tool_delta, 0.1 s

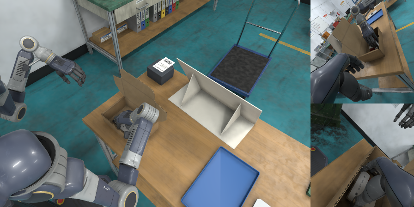R -141 824 482, -2 100 1, -86 -2 51, 89, tips 14 -7 124, 21 87 129, 4 107 126, -13 103 121, -28 102 103. L -392 693 668, 18 98 1, -94 17 31, 60, tips 15 -9 125, 21 -84 125, 4 -84 126, -12 -85 122, -27 -87 109. Base. Camera 1708, 0 79 61, 100 0 0

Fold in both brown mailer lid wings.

R500500500500500500507t501496499i500514497m500499500r500504500l500502499 L500500500500500500501t500500500i500500500m500500500r500500500l500500500 B500500500
